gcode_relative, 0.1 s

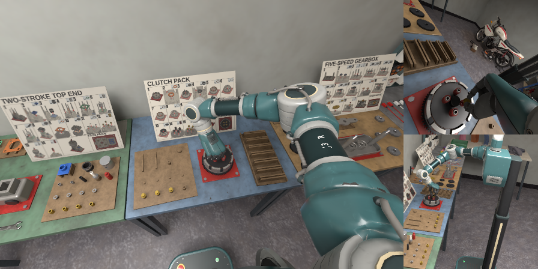R 467 -142 904, 0 0 -100, -90 -44 0, 1, tips 16 35 124, 16 58 125, 6 45 63, -10 43 56, -22 42 51. Base. Head -11 53. Camera 128 -18 1528, 59 -11 -80, -19 -98 0

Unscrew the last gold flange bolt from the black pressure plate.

G91 G1 X-0.1 Y-0.7 Z0.1 A-0.1 B0.0 C-2.5 S0.0
M100 (thumb) 0.0 -4.0 1.0
M100 (index) -0.8 5.1 1.0
